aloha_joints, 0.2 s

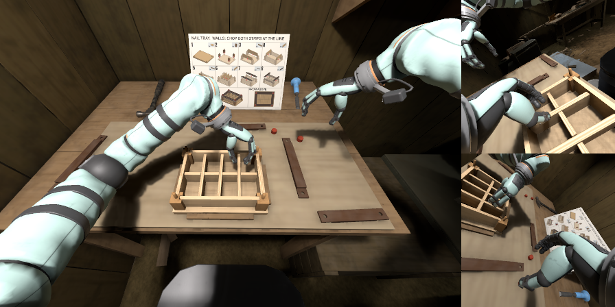R joints 81 82 -56 103 130 -74 5, 516 -240 185, 0 0 -100, 57 82 0, 60, tips 13 3 105, 20 75 105, 6 75 105. L joints 68 27 -37 94 126 -107 23, 424 -25 104, -34 -1 -94, -4 100 0, 17, tips 13 -24 105, 20 -54 105, 6 -54 105. Torso joints 223. Base. Head 1 42. Camera 154 -1 461, 63 1 -77, 1 -100 0
[1.191, 0.469, -0.645, 1.639, 2.205, -1.859, 0.398, 0.21, 0.013, -0.024, 0.105, 0.020, -0.054, 0.105, 0.006, -0.054, 0.105, 1.408, 1.435, -0.974, 1.796, 2.272, -1.283, 0.083, 0.75, 0.013, 0.003, 0.105, 0.020, 0.075, 0.105, 0.006, 0.075, 0.105, 0.223, 0.000, 0.000, 0.000, 0.009, 0.733]

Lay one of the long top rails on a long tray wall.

[1.204, 0.474, -0.645, 1.637, 2.219, -1.861, 0.405, 0.21, 0.013, -0.025, 0.105, 0.020, -0.054, 0.105, 0.006, -0.053, 0.105, 1.408, 1.435, -0.974, 1.796, 2.272, -1.284, 0.084, 0.75, 0.013, 0.003, 0.105, 0.020, 0.075, 0.105, 0.005, 0.075, 0.105, 0.223, 0.000, 0.000, 0.000, 0.011, 0.733]
